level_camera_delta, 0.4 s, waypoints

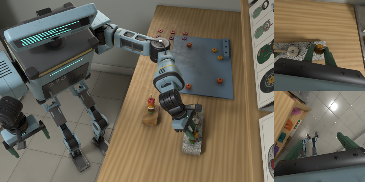R -421 812 453, 0 100 0, -78 0 -62, 110. L 203 946 564, 51 82 -27, -46 0 -89, 31. Base. Camera 1055, -3 76 65, 100 4 0

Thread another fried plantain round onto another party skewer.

R500500500 L500500500500500500517 B500500500
